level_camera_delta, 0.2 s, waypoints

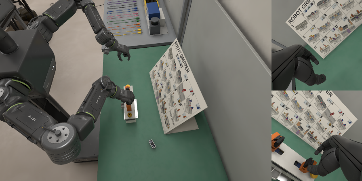R -89 720 420, -1 100 2, 100 1 6, 18, tips 13 18 105, 13 61 106, 6 36 61, -8 34 54, -18 34 48. L -117 711 722, 0 100 0, -100 0 -8, 18, tips 13 -18 105, 13 -61 106, 5 -37 62, -8 -34 55, -18 -33 50. Base. Camera 912, -5 83 56, 100 7 0

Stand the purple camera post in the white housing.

R500475492500500500501t500500500i500501500m500500501r500500501l500500501 L500500500t500499500i500500500m500500500r500500499l500500500 B500500500
